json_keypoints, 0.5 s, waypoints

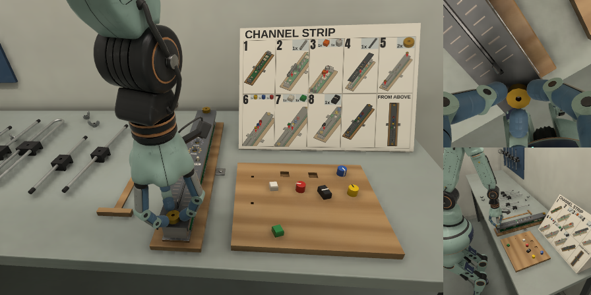R 258 -11 60, 0 0 -100, -74 -67 0, 22, tips 0 -19 146, 18 9 147, -14 10 145. Base. Camera -8 -227 404, 76 34 -56, 38 -92 -5
{"arm": {"points": [258.1, -11.3, 180.2, 273.4, 3.0, 60.2, 242.2, -24.9, 60.2], "thumb": [0.0, -19.1, 146.5], "index": [18.2, 8.6, 147.2], "middle": [-14.3, 10.1, 145.2]}, "base": [0.0, 0.0, 0.000]}

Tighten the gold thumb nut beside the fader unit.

{"arm": {"points": [258.4, -11.4, 182.0, 271.8, 6.2, 62.0, 244.3, -28.3, 62.0], "thumb": [0.0, -19.8, 146.4], "index": [18.8, 9.2, 147.1], "middle": [-16.4, 10.4, 146.1]}}
